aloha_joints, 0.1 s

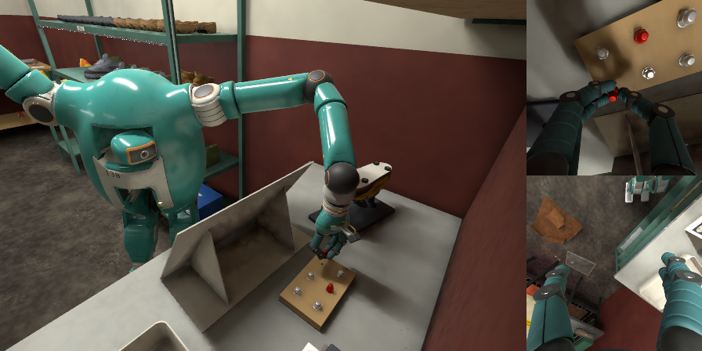R joints -5 147 35 84 -36 101 114, 365 -306 468, 0 0 -100, 0 100 0, 126, tips 0 -75 146, 12 74 147, -12 74 147. L joints 79 103 -97 95 -75 61 -64, 361 555 67, 0 0 -100, 37 -93 0, 6, tips 0 13 145, 12 -6 145, -12 -13 147. Torso joints 478. Base. Camera 850 334 600, -86 8 -51, 7 100 4
[1.380, 1.798, -1.686, 1.662, -1.314, 1.072, -1.110, 0.05, 0.000, 0.013, 0.145, 0.012, -0.006, 0.145, -0.012, -0.013, 0.147, -0.081, 2.562, 0.610, 1.460, -0.620, 1.766, 1.986, 1.00, 0.000, -0.075, 0.146, 0.012, 0.074, 0.147, -0.012, 0.074, 0.147, 0.478, 0.000, 0.000, 0.000]

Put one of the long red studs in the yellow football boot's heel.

[1.421, 1.836, -1.640, 1.673, -1.304, 1.163, -0.775, 0.00, 0.000, 0.007, 0.143, 0.012, -0.005, 0.145, -0.012, -0.004, 0.144, -0.081, 2.562, 0.610, 1.461, -0.620, 1.766, 1.986, 1.00, 0.000, -0.075, 0.146, 0.012, 0.074, 0.147, -0.012, 0.074, 0.147, 0.478, 0.000, 0.000, 0.000]
